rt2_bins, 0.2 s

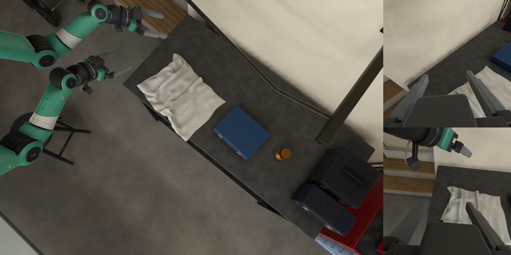R 330 292 325, 52 56 -65, 73 -68 0, 80. L 499 435 325, 82 10 -56, 12 -99 0, 80. Base. Camera 587 -144 1139, 0 19 -98, 100 -6 -1

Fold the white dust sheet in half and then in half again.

0 128 128 114 128 128 128 0 128 128 114 128 128 128 0 128 128 128
